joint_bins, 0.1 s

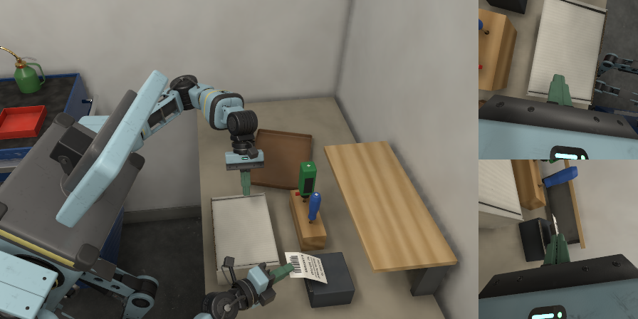R joints 96 34 -70 107 16 -29 -34, 638 -6 892, 71 68 -15, 17 5 98, 0. L joints 131 67 -85 114 111 -72 -29, 495 240 901, 12 -49 -87, -97 -25 0, 0. Torso joints 279. Base. Camera 622 -578 1788, -13 73 -68, 99 16 -2

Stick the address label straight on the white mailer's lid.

125 125 128 139 120 116 134 0 127 128 128 128 128 129 128 0 129 128 128 128
